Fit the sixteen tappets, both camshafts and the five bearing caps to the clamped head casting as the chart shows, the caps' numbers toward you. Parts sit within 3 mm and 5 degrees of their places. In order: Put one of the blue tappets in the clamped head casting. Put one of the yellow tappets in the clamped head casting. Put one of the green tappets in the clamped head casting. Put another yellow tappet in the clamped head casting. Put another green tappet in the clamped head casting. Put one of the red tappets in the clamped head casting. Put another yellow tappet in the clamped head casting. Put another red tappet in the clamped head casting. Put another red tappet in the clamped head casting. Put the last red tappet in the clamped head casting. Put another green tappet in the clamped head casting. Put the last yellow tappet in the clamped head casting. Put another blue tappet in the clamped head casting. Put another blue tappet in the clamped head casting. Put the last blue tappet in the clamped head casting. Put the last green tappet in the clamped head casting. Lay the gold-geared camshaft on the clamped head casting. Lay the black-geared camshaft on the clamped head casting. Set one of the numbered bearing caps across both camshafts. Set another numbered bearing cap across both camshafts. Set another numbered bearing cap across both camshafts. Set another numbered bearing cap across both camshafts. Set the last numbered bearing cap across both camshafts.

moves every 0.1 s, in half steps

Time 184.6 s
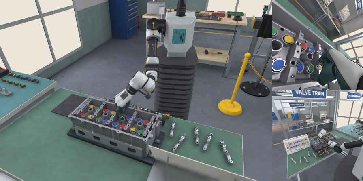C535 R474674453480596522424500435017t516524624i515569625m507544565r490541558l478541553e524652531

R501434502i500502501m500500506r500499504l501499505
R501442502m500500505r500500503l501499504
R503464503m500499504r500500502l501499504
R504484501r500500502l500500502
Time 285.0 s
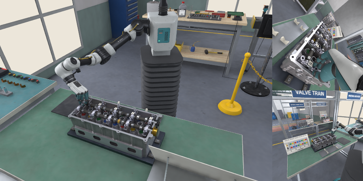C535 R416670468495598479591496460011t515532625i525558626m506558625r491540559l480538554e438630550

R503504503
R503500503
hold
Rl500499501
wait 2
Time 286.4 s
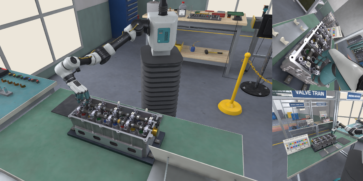C535 R416667468495598479591496460035t515520624i524570625m507570625r491540563l479538556e438630550

R505408505t500503500i500499500
R505396505t500504500i500499500r500500502l500500502
R501402502t500503500
R503426503
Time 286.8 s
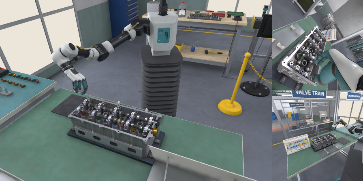C535 R416648468495598479591496459030t515524624i524569625m507569625r491540565l479538558e436624549

R503458503l500501501
Rr499500501
hold
R503496503
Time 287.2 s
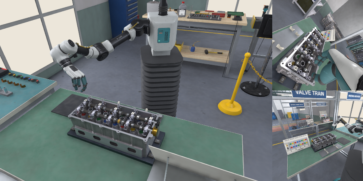C535 R416645468495598479591496460029t515525624i524569625m507569625r490540566l478539559e436622548

hold
hold
hold
hold
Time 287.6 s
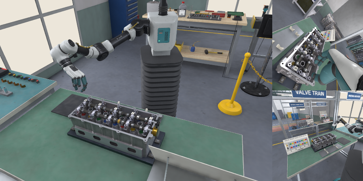C535 R416645468495598479591496460029t515525624i524569625m507569625r490540566l478539559e436622548

hold
hold
hold
hold
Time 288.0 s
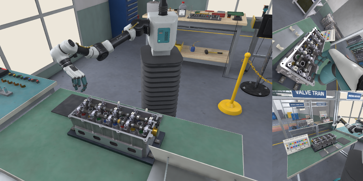C535 R416645468495598479591496460029t515525624i524569625m507569625r490540566l478539559e436622548

done
